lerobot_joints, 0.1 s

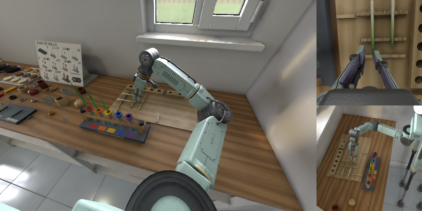R joints 26 84 -66 102 95 -96 -13, 682 259 87, -2 34 -94, 100 -2 -3, 20. Torso joints 621. Base. Camera 234 20 503, 68 18 -71, 25 -97 0
{"j1.pos": 26.0, "j2.pos": 84.3, "j3.pos": -65.8, "j4.pos": 101.6, "j5.pos": 95.4, "j6.pos": -96.0, "j7.pos": -12.6, "grip.pos": 17, "t1.pos": 620.7, "forward.pos": 0.0, "left.pos": 0.0, "turn_left.pos": 0.0}

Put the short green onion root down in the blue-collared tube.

{"j1.pos": 26.1, "j2.pos": 83.4, "j3.pos": -66.5, "j4.pos": 101.1, "j5.pos": 93.6, "j6.pos": -95.0, "j7.pos": -15.7, "grip.pos": 17, "t1.pos": 620.7, "forward.pos": 0.1, "left.pos": 0.0, "turn_left.pos": 0.0}
